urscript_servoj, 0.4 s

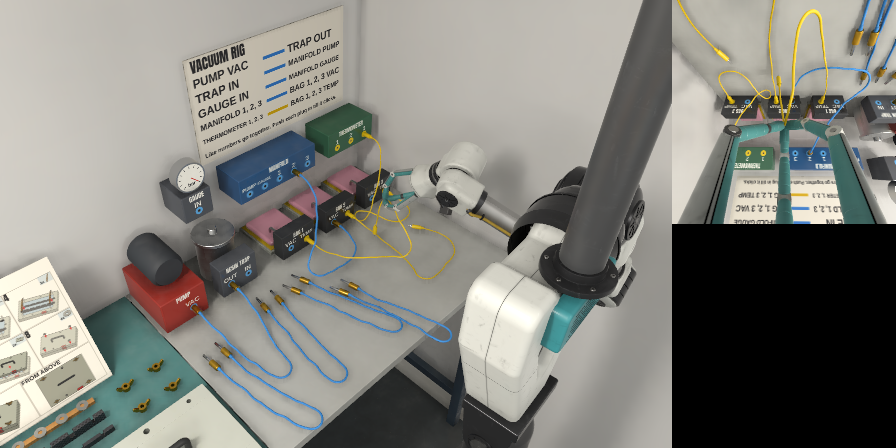R joints -8 36 3 130 21 -75 -36, 545 -408 196, 71 -6 -71, 42 84 35, 0, tips 0 -5 200, 6 4 201, -4 3 201. Torso joints 532. Base. Camera -149 555 1101, 51 -57 -64, -74 -67 0
servoj([-0.1324, 0.6324, 0.0570, 2.2643, 0.3746, -1.3083, -0.6204])
rq_move(255)
set_thumb([0.000, -0.005, 0.200])
set_index([0.006, 0.004, 0.201])
set_middle([-0.004, 0.003, 0.201])
set_torso([0.532])
set_base([0.000, 0.000, 0.0000])

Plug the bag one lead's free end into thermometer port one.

set_thumb([0.000, 0.002, 0.198])
set_index([-0.002, -0.002, 0.197])
set_middle([0.004, -0.002, 0.197])
